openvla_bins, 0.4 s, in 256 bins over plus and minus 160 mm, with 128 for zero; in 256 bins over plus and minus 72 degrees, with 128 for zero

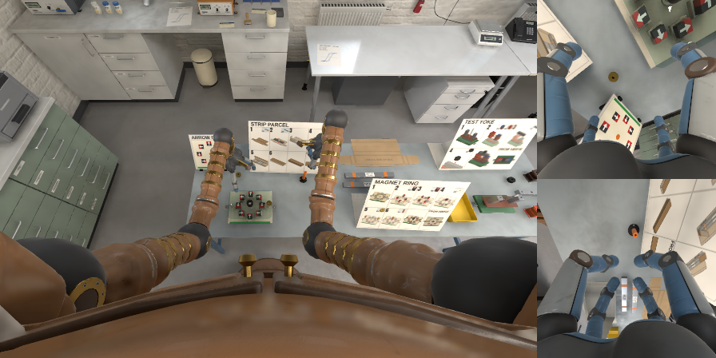R 237 -79 1013, 0 45 89, 71 -63 32, 46, tips 0 -32 179, 32 0 179, 0 33 179, -32 0 179. L -181 -39 1120, 0 45 90, 20 88 -44, 190, tips 0 105 179, 105 0 179, 0 -105 179, -105 0 179. Base. Head 0 63. Camera 1106, 0 -45 -89

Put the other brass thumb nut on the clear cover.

128 128 128 128 128 128 59 128 128 128 128 128 128 128 128 128 128 128 128 129 127 134 128 128 128 209 128 122 128 116 128 128 128 140 128 141 128 128 128 128 128 128 128
